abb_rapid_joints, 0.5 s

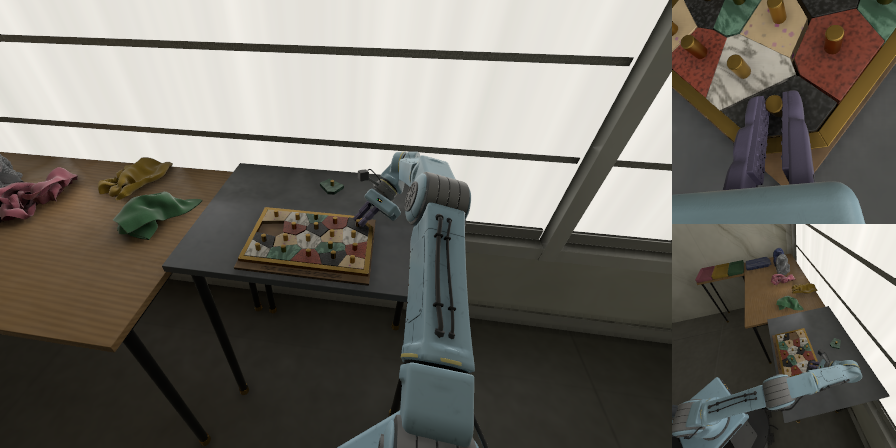R joints 39 67 15 50 -17 128 2, 611 -227 878, -13 83 -54, 99 16 0, 12. Torso joints 449. Base. Head -27 40. Camera 16 146 1446, 68 -35 -64, -45 -89 0
MoveAbsJ [39.4,66.6,14.8,50.2,-16.7,128.3,2.5], vmax, fine, tool0;
g_MoveTo 11.9;
Set_torso [448.6];
Set_base [0.0,0.0,0.0];
Set_head [-26.9,40.0];

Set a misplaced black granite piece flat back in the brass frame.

MoveAbsJ [39.5,66.9,14.8,50.0,-16.8,128.4,2.4], vmax, fine, tool0;
g_MoveTo 26.9;
